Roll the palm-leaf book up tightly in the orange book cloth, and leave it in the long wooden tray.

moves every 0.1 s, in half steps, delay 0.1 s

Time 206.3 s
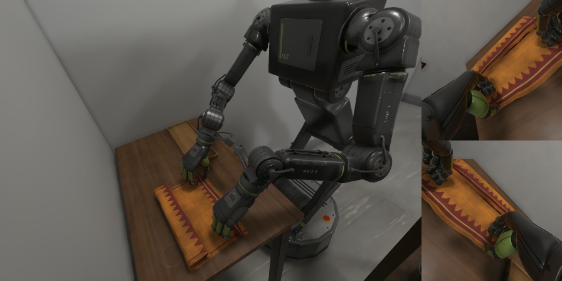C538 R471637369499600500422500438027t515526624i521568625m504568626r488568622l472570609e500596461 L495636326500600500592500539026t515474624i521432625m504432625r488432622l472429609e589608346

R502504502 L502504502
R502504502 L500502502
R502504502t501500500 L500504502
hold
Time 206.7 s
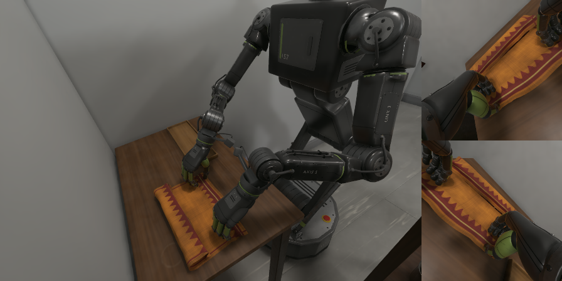C538 R471638369499600500422499438027t514526624i521568625m504568625r488568622l472570609e501597461 L495637326500600500592500539026t515474624i521433625m504432625r488432622l472429609e590608346

L502506502
hold
Rt501500501 Li500498501
Lt500501501
Rm501500500
Rt501505500i500496500m500494499r500495500l501495500 Lt500496500i500504500m500504500r500505500l500505500
Rt501506500m500494500 Lt500495500i500505500
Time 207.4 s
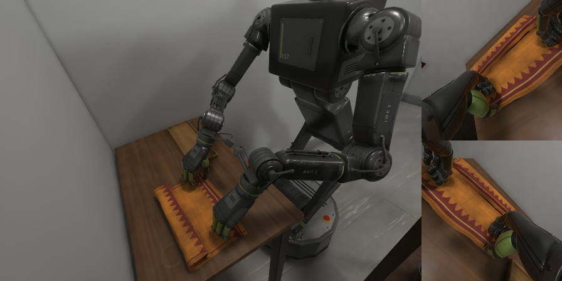C538 R471638369499600500422499438027t514526625i521568625m504568626r488568622l472570609e501596461 L494637326500600500592500539026t515474625i521433626m504432625r488432622l472430609e589608346

Rr500495500l500495500 L504504503t500494500i500506500m500505500r500505500l500505500
Rt501506499i500496500m500495500r500495500l500495500 Lt500494500i500506500m500505500r500505500l500505500
Rt500506500m500494500r500495500l500495500 Lt500494500i500506500m500505500r500505500l500505500
Rt500506500i500496501r500495500l500494500 Lt500494499i500507499m500505500r500505500l500505500
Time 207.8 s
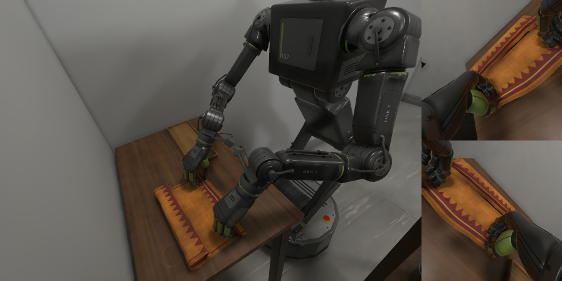C538 R471638369500600500422500438016t515531625i521563625m504561625r488561622l472564609e501596461 L494637326500600500592500539015t515469625i521439626m504438625r488439622l472436609e589608346

Rt500505500i500496500m500495500r500495500l500494500 Lt500494499i500507499m500505500r500505500l500505500
R499504504t500507499i500495500m500494500r500495500l500494500 Lt500495500i500507499m500505500r500505500l500505500
Rt500508499i500493500r500495500l500494500 Lm500505500r500505500l500505500
Rm500494500r500495500l500494500 Lt500497500i500505500m500505500r500505500l500505500
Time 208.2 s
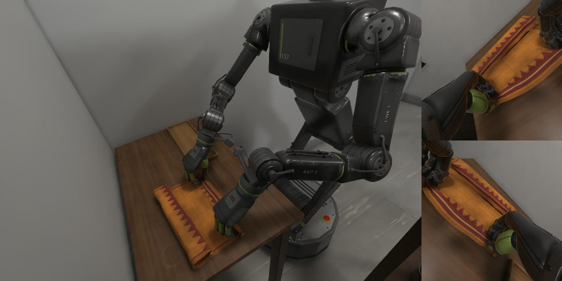C538 R471638369500600500422500438005t515536625i521558626m504554626r488555622l472556610e501596461 L494637326500600500592500539002t515462624i521446625m504445625r488445622l472443609e589608346

Rt500506500i500494500m500494500r500495500l500494500 L502506500t500495500i500505500m500505500r500505500l500505500
Rt500505500i500493499r500494500 L502506500t500495500i500505499m500505500r500505500l500505500
Rt500505500i500493498m500496499 Lt500493500i500505499m500505500r500505500l500505500
Rt500506499 L504504501t500494499i499503499m500501500
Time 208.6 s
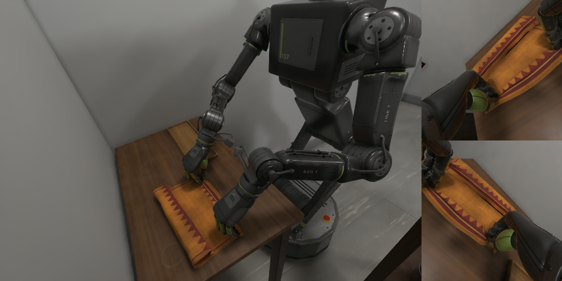C538 R471638369499600500422499438000t515541625i522552626m504548626r487549622l472550610e501596461 L494637326500600500592500539000t515461626i522448626m504450626r488451622l472449609e589608346

Rt500504498 Lt501491497i499506498m500502499
Rt501508496i499495498m501497498 Lt501486495i499510497m501503498
Rt501512495i499493498m501496498 Lt501485494i499511496m501504498
hold
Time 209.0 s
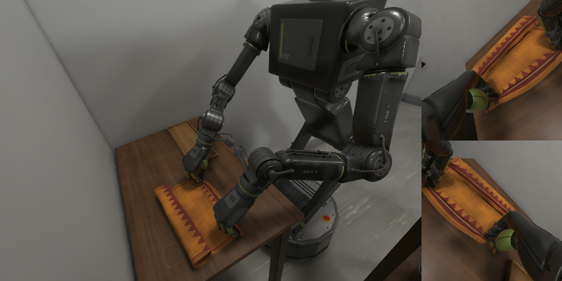C538 R471638369499600500422499438000t515543624i522550625m504547625r487547622l472549610e501596461 L494637326500600500592500539000t515461626i522449626m504451626r488453622l472451609e589608346

hold
Lt501484495
hold
L504502501
R502498502 L504500501
R500492502 L500494500
R498484502 L498484500
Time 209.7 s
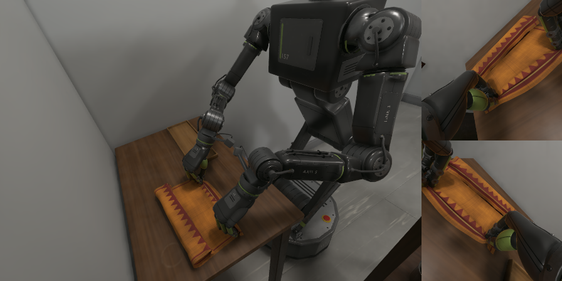C538 R471638369499600500422499438000t515545624i522549625m504546625r487547622l472549610e501596461 L494637326500600500592500539000t515461626i522449626m504451625r488454622l472451609e589608346

R496474499 L496474499
R494470499 L495468497
R493468496 L493468496
R489468496 L491468496
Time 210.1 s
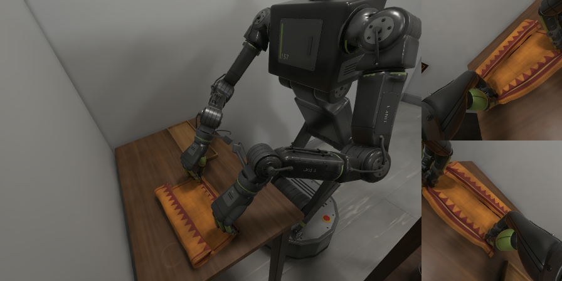C538 R470634369499600500422500438000t515545624i522549625m504546625r488547622l472549610e500595460 L493633325500600500592500539000t515461626i522449626m504451625r488454622l472451609e587607345

R487468495 L489468494
R485470493 L487470493
R487474493t500498501i499501500m500504500r500504500l501503500 L487474493
R489480494 L489478496
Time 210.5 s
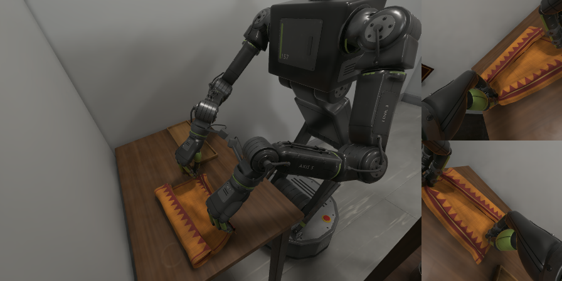C538 R467627367499600500422500438000t515545624i522549625m504546625r488547622l472549610e497592458 L491626323500600500592500539000t515461626i522449626m504451625r488454622l472451609e583605343

R493486496t501501500i499499499 L495486497
R496490499t501506498i499496499m500500499 L496492499
Rt501508497i499495498
Ri499494498 L500496502
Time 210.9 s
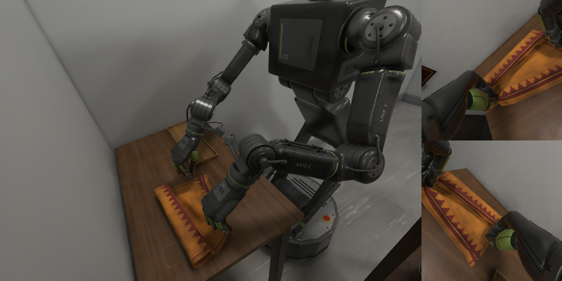C538 R465624366499600500422500438000t515544624i521551626m504550625r487551622l473552610e496590456 L489624322500600500592500539000t515461626i522449626m504451625r488454622l472451609e581604342

Rt501506498i500495498m500499500
Rt502507498i500494498
hold
Rt501506498i499495498
Rt501504498i499496498
Rt501503499
Rt501505498i499495498
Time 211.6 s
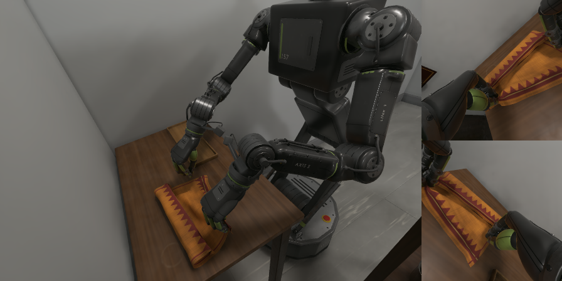C538 R465624366499600500422500438000t514545624i521551626m504550625r487551622l473552610e496590456 L489623322500600500592500539000t515461626i522449626m504451625r488454622l472451609e581603342

Rt502508497i499494498m500498499
hold
Rt501507497
Rt501506498i499494498m500499499
hold
hold
hold
Ri500495498
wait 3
Rt502507498i499494498
hold
Rt502506498i499494498
Rt501504498i500495498m500499500
hold
Rt502505498
Rt502507498i499495498m500498499
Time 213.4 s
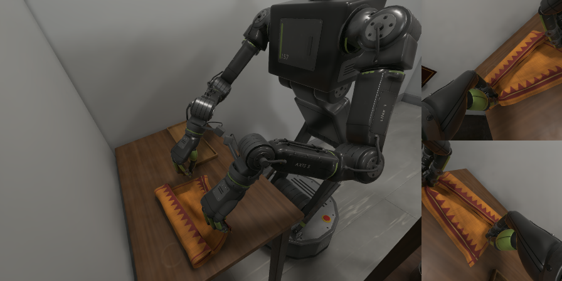C538 R465624366499600500422500438000t514545623i522551625m504550625r487551622l473552610e496590456 L489624322500600500592500539000t515461626i522449626m504451625r488454622l472451609e581604342

hold
hold
Rt501506498i499495498
Rt501505498
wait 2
Rt502506498
R501498504t502505499i500496499m501500500r500501500l499502500 L502498502
R503500505t501495500i500505500m500508501r500508501l498508501 L504500503
R505502505t501482501i500514501m500515501r500514500l499513500 L505502505
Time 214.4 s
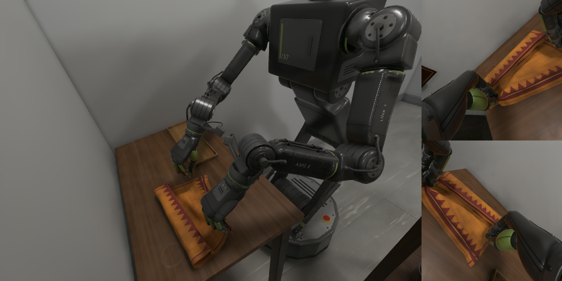C538 R465624366499600500422500438000t514545624i521551626m504550625r487551622l472553610e496590456 L489624322500600500592500539000t515461626i522449626m504451625r488454622l472451609e581604342

R509506506t501480501i501520500m500518501r500517500l500519500 L509508508
R511508508t500480501i500516500m500513500r500511499l501514499 L511514508
R513512509i500510499m500510500r500510500l500510499 L510516510
R513514509498502500500l501504499 L512518511
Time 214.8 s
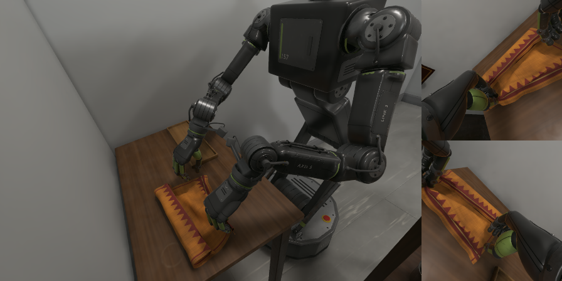C538 R466626367499600500422500438029t515525625i522570626m504568626r487568622l472572610e497592457 L491626323500600500592500539000t515461626i522449626m504451625r488454622l472451609e583605342

R511516508r500504500 L512520511500500502500
R511516508500500500500 L513522509
R509514508 L509520506
R507512507 L507520504
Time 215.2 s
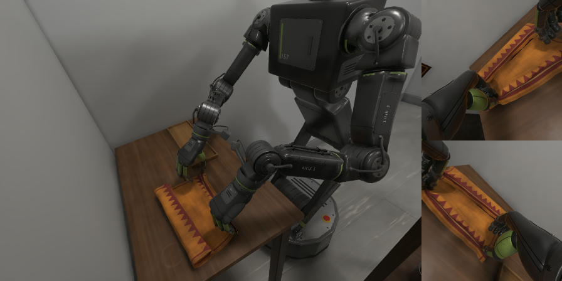C538 R469630368499600500421499438036t515521625i521573625m504572626r487573622l473575609e499594459 L493631325500600500592500539000t515461626i522449626m504451625r488454622l472451609e587607344

R505512505 L507516505
R505508505 L505510505
L503504505
R502500502 L502502502
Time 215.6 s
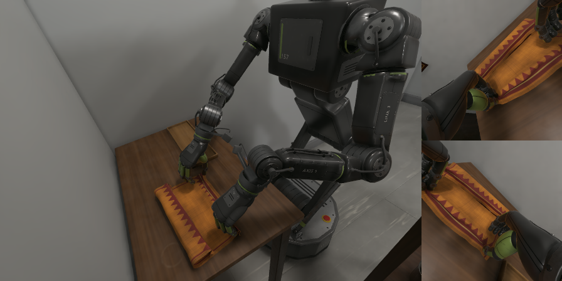C538 R470633369499600500421499438036t515521625i521573625m504572626r487573622l473575609e500595460 L494635325500600500592500539000t515461626i522449626m504451625r488454622l472451609e589608345

hold
hold
hold
R500500502500500502500
R500502502
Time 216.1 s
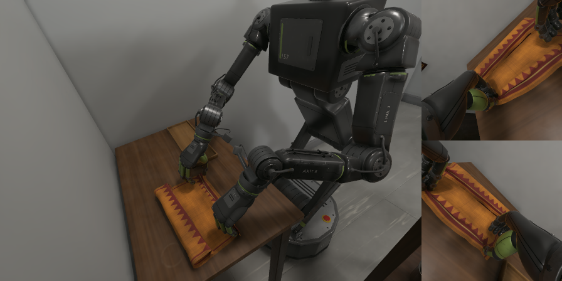C538 R470633369499600500421499438036t515521625i521573625m504572626r487573622l473575609e500595460 L494635325500600500592500539000t515461626i522449626m504451625r488454622l472451609e589608345

R500508502
R500510502498500500500
R502510502498500502500
R500510502
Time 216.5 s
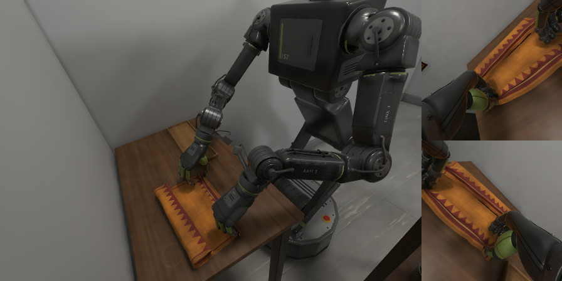C538 R469635369499600499421498438036t515521625i521573625m504572626r487573622l473575609e500596460 L494635325500600500592500539000t515461626i522449626m504451625r488454622l472451609e589608345

R500506502
R502502502
R502500502
hold
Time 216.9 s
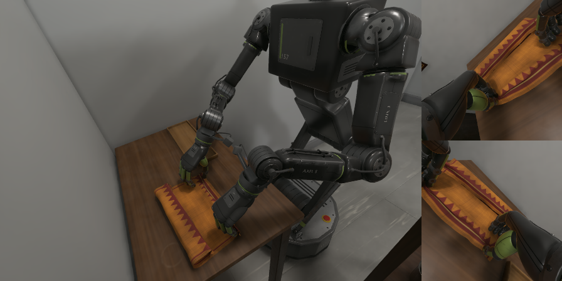C538 R469637369498600499421498438036t515521625i521573625m504572626r487573622l473575609e501597461 L494635325500600500592500539000t515461626i522449626m504451625r488454622l472451609e589608345

hold
R500500502
R500502502
R502504502
R502504502
R502504502
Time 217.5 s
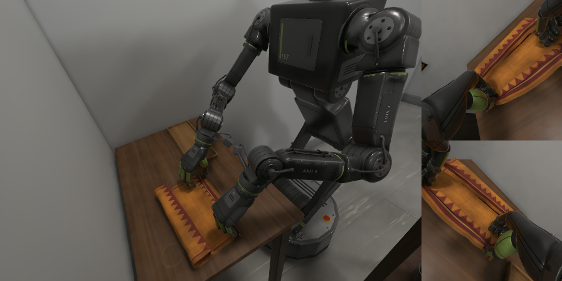C538 R469638369498600499421498438036t515521625i521573625m504572626r487573622l473575609e501597461 L494635325500600500592500539000t515461626i522449626m504451625r488454622l472451609e589608345

R502504502
R500506502
R498506502t501500499
R496504501
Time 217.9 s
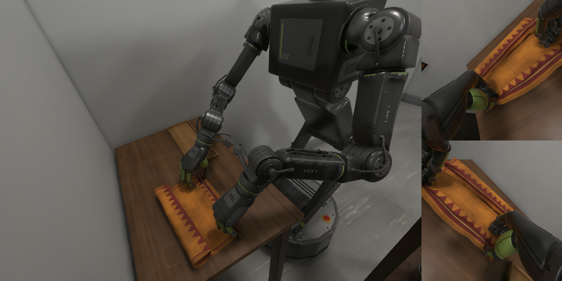C538 R469638368498600499421498438037t514521625i521573625m504572626r487573622l473575609e501597460 L494635325500600500592500539000t515461626i522449626m504451625r488454622l472451609e589608345

R492504498t502501499
R491504496
R491504496t501502500
R492504498
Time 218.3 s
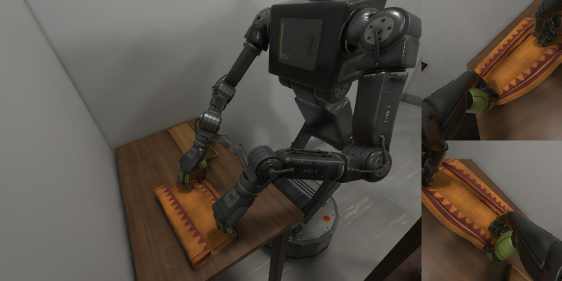C538 R468638367498600499421498438038t515520624i521573625m504572625r487573622l473575609e501596459 L494635325500600500592500539000t515461626i522449626m504451625r488454622l472451609e589608345

R494504499i500499500m500499500r500494500l500494500
Rt500507499i500496499m500497499
Rt500509499i500495499
Rr500497500
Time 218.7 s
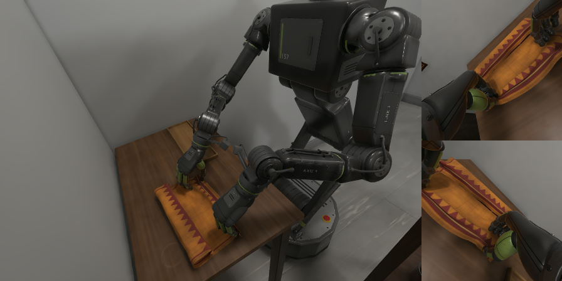C538 R466638367498600499421498438036t515520624i521571625m504571625r487569622l473570609e501596458 L494635325500600500592500539000t515461626i522449626m504451625r488454622l472451609e589608345

Rt500503500m500499500l500498500
Rt500500501i500500501r500498500
Rt500498501r500498500l500498500
Rt500503500i500498500m500498500r500498500l500498500
Rt501507499i499495499m500496500r500498500l500498500
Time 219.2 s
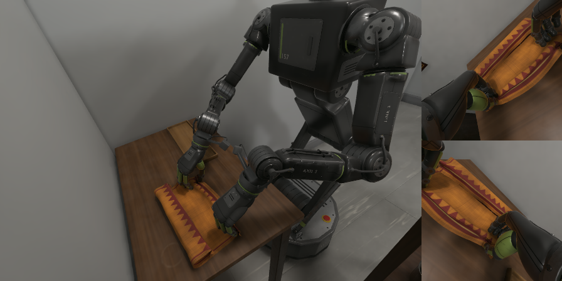C538 R466638366498600499421498438027t515527623i521568625m504569625r487565622l473567609e501596458 L494635325500600500592500539000t515461626i522449626m504451625r488454622l472451609e589608345

Rr500498500l500498500
Rt501507499i500496500m500497500r500498500l500498500
Rt500505499i500497499m500497499r500497500l500497500
R501504504i500497500m500497500
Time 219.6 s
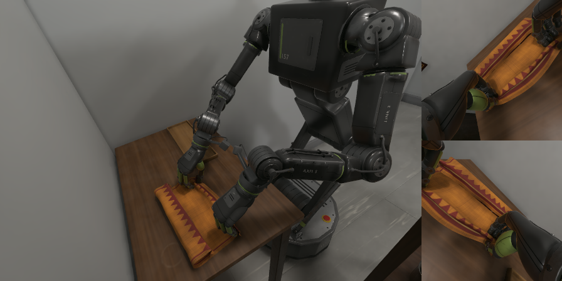C538 R466638366498600499421498438015t516534622i521563624m504565625r487563622l472565609e501596458 L494635325500600500592500539000t515461626i522449626m504451625r488454622l472451609e589608345

R501504504t500503500i500497500m500497500r500497500l500497500
Rt500502500i500498500
Rt500502500i500497500m500498500r500498500l500498500
R501506504t500503500m500498500r500498500l500498500
Ri500498500m500498500r500498500l500498500
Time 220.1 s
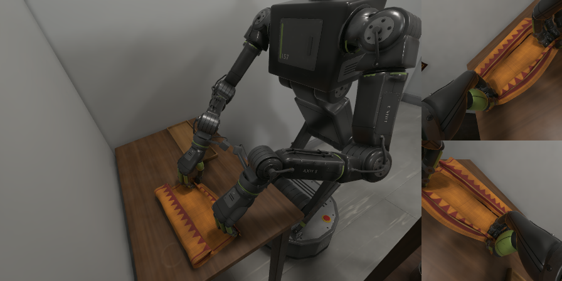C538 R466638366498600498421497438008t516537622i521560624m504561624r487559622l472561609e501596458 L494635325500600500592500539000t515461626i522449626m504451625r488454622l472451609e589608345

Ri500498500m500498500r500498500l500498500
Rt500502499i500497499m500498500r500497500l500497500
Rt500502499m500498500
Ri500497500m500498500r500498500
Ri500498500
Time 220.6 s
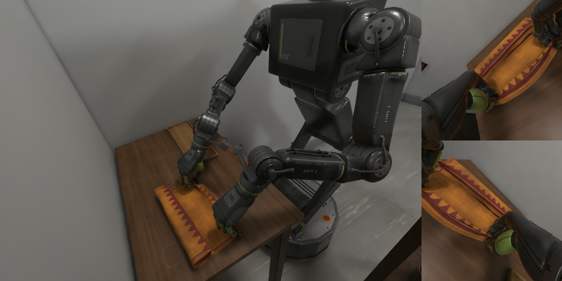C538 R466639366498600498421497438002t516541621i521557624m504557624r487555622l472557609e501596458 L494635325500600500592500539000t515461626i522449626m504451625r488454622l472451609e589608345

Rt500501500
Rt500502500i500498499m500499500r500499500l500499500
hold
Ri500498500m500499500r500499500
Rr500499500l500499500
hold
Rt500502499i500497499m500499500r500499500
Rt500504499i500496499m500498500l501499500 Lt501482494
R503504507
Li498510496
R501502504t500505499i500495499m500498500r500499500l500499500 Lm500504498
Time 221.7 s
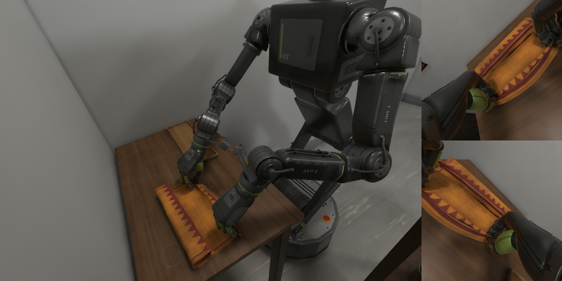C538 R466638366498600498421497438000t516542622i521556624m504555624r487553622l473555609e501596458 L494635325500600500592500539000t515461626i522449626m504451626r488454622l472451609e589608345

R501500504
R501498504t500506498r500498500l500499500
R502496502i499494498m500498499r500498500l500498500
R500494502t500507498 L500496502
R500490500m500498499 L500494500
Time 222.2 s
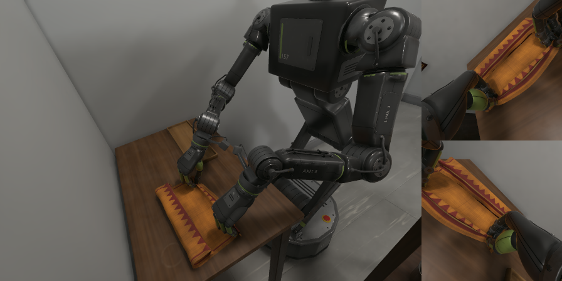C538 R466638367498600499421498438000t516542622i521555625m504554625r487551622l473553609e501596458 L494635325500600500592500539000t514461626i521449626m504452625r488454622l472451609e589608345

R498486500 L498490500
R496480499r500499500 L496484499
R494474499i500493498m500498500l500499500 L494480499
R493470496 L490474498
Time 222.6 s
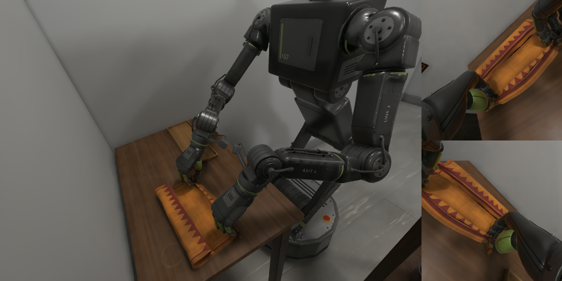C538 R465636366498600499421498438000t515542623i521556625m504553624r487550622l472552609e500595458 L493634325500600500592500539000t514461626i521449626m504452625r488454622l472451609e588607345

R491470496m500497499 L487470495
R487468495t501508497i500493498r500499500 L485468493
R485468493 L483468493
R485474491l500499500 L483472493
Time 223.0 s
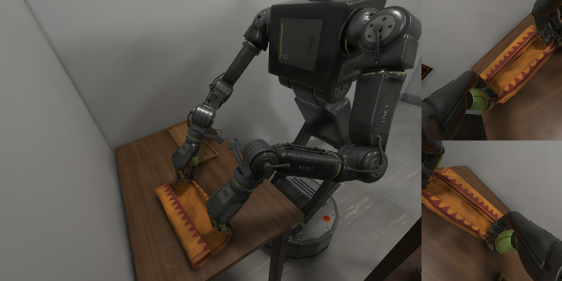C538 R463629365498600499421498438000t515542623i521555625m504552625r487549622l472551609e498592456 L490628323500600500592500539000t514461626i521449626m504452625r488454622l472451609e584605343

R487480491i499493497 L485480493
R493486495 L489486496
R496490499 L495490497
R498492502
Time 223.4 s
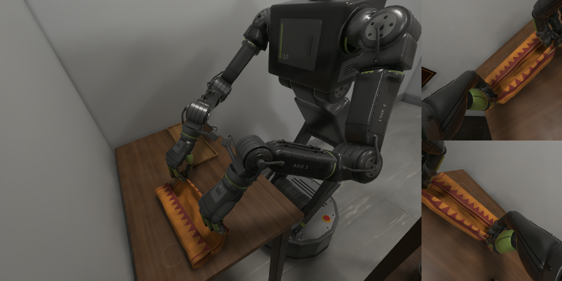C538 R460625363498600499421498438000t515542623i521555625m504552624r487549622l472550609e497589453 L487624321500600500592500539000t514461626i521449626m504452625r488454622l472451609e579603342

hold
L502496502
hold
hold
R501500504 L502498502
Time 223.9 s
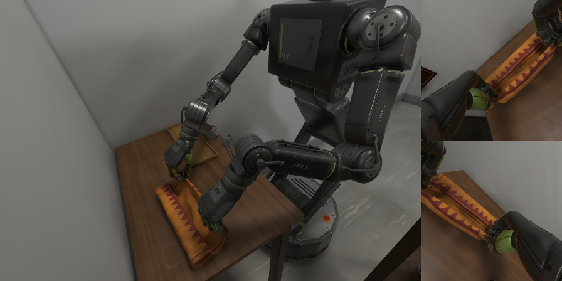C538 R460625362498600499421498438000t515542623i521555625m504552624r487549622l472550609e497589453 L487623321500600500592500539000t514461626i521449626m504452625r488454622l472451609e579603341

R503502505 L505500503
R505504505 L509504506
R509506506 L511508508
R511510508 L514510511
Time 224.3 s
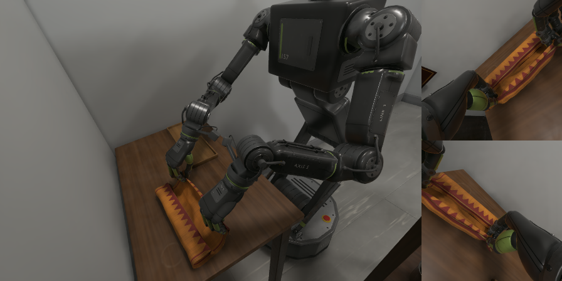C538 R460626363498600499421498438000t515542623i521555625m504552624r487549622l472550609e497590453 L488624322500600500592500539000t514461626i521449626m504452625r488454622l472451609e580603342

R510512510 L516512511
R512514511 L514514511
R513516509 L514516513
R513518509 L514514511
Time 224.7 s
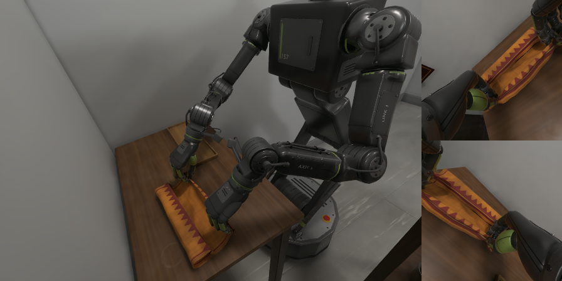C538 R463629364498600499421498438000t515542623i521555625m504552624r487549622l472550609e498592455 L491627323500600500592500539000t514461626i521449626m504452625r488454622l472451609e584605343

R513518509 L514516511
R511518508 L511518508
R507516505 L509520506
R505516503 L505518503
